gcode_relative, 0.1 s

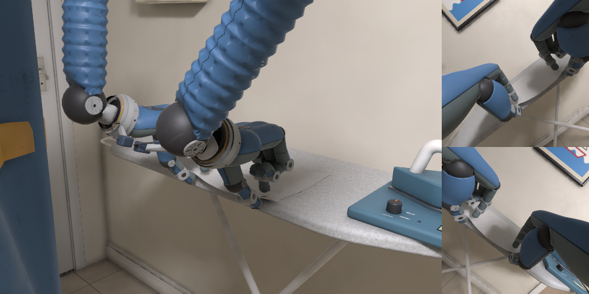R 692 101 905, 46 0 -89, 88 14 45, 7, tips 27 51 198, 29 97 200, 11 70 120, -18 65 106. L 693 295 904, 45 0 -89, -88 14 -45, 5, tips 27 -53 198, 29 -97 200, 11 -70 119, -18 -64 107. Camera 31 -410 1246, 70 66 -29, 69 -73 1

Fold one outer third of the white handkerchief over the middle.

T1 G91 G1 X1.0 Y-0.1 Z0.9 A0.0 B0.0 C0.0 S1.9
T1 M100 (thumb) -0.8 1.9 0.0
T1 M100 (index) -0.8 -1.2 0.0
T2 G91 G1 X0.3 Y0.3 Z1.5 A0.0 B0.0 C0.0 S0.0
T2 M100 (thumb) 0.1 -1.2 0.0
T2 M100 (index) 0.2 1.4 0.0
